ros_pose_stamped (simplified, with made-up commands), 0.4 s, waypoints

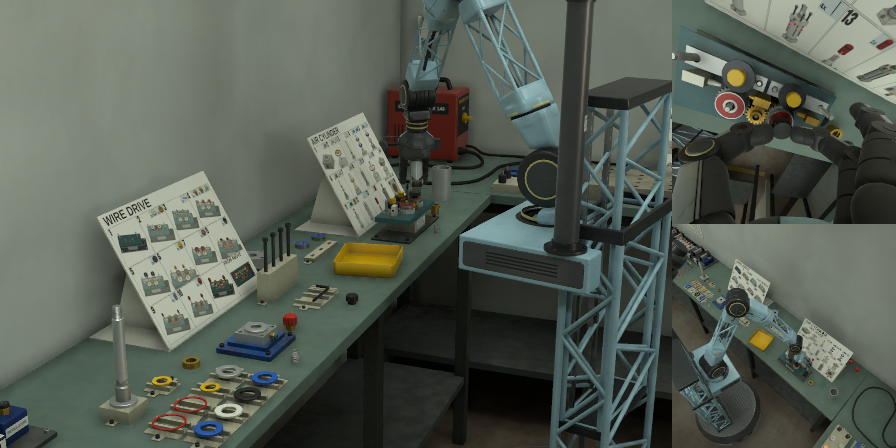R 564 -237 106, 7 -10 -99, 55 -83 12, 19, tips 0 -25 159, 30 94 176, 0 17 160, -30 95 176. Base. Camera -812 2098 809, 55 -78 -28, -82 -57 -1
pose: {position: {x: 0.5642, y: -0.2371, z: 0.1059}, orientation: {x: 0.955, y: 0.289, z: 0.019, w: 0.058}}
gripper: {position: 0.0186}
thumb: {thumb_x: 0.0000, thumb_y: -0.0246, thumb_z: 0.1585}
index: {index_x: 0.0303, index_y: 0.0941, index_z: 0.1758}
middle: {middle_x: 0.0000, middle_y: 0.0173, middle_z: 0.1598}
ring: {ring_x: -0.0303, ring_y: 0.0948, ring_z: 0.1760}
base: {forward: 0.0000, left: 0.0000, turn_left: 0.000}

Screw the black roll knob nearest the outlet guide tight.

pose: {position: {x: 0.5640, y: -0.2387, z: 0.1059}, orientation: {x: 0.996, y: -0.075, z: -0.002, w: 0.046}}
gripper: {position: 0.0040}
thumb: {thumb_x: 0.0000, thumb_y: -0.0154, thumb_z: 0.1537}
index: {index_x: 0.0303, index_y: 0.0942, index_z: 0.1758}
middle: {middle_x: 0.0000, middle_y: 0.0049, middle_z: 0.1532}
ring: {ring_x: -0.0303, ring_y: 0.0953, ring_z: 0.1758}
base: {forward: -0.0001, left: -0.0001, turn_left: 0.001}
